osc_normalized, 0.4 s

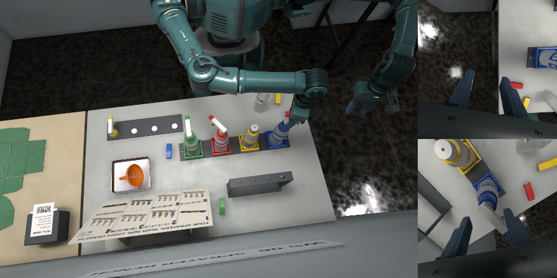R 426 151 249, 0 0 -100, -91 40 0, 50. L 434 374 254, 14 -4 -99, -26 -97 0, 40. Base. Camera 749 -167 1021, -34 3 -94, 13 99 -1

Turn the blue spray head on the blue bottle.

[-0.002, 0.001, -0.062, 0.000, 0.000, 0.000, 0.09, 0.000, 0.000, 0.000, 0.000, 0.000, 0.000, 0.27, 0.000, 0.000, 0.000]
